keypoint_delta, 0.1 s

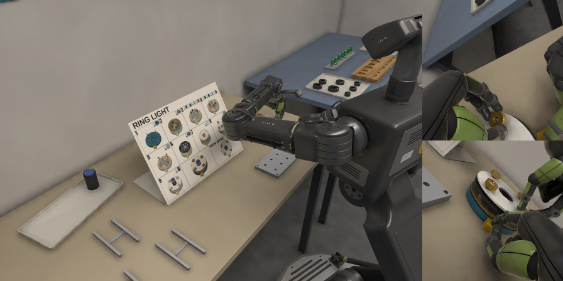R 367 772 1178, -30 95 12, -88 -32 36, 0, tips 33 78 94, 29 110 121, 5 40 64, -10 38 59, -22 38 55. L 283 710 1245, 0 100 0, -41 0 -91, 14, tips 18 -32 123, 24 -62 125, 4 -60 124, -10 -42 56, -22 -42 51. Base. Camera 1614, -1 55 83, 100 2 0

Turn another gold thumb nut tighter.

R498506499508502499507504499t500500501i500487503r500500501l500500500 L501499501504500512495500486t498465482i497520491m501516492r500500499l501501501 B500500500
